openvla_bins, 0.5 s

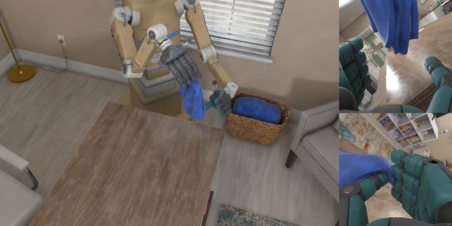R 95 -160 1510, 58 81 -3, 1 -5 -100, 0, tips 0 -25 177, 43 2 183, 14 2 183, -14 2 183, -43 1 183. L 217 -15 1746, -55 46 -70, -71 17 68, 118, tips 0 73 181, 43 -71 183, 14 -71 183, -14 -71 183, -43 -71 183. Camera 2145, 0 -68 -73

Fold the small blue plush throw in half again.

128 128 128 128 128 128 0 128 128 128 128 128 128 128 128 128 128 128 128 128 128 128 128 128 128 128 128 128 194 128 128 128 128 128 128 128 128 128 128 128 128 128 128 128
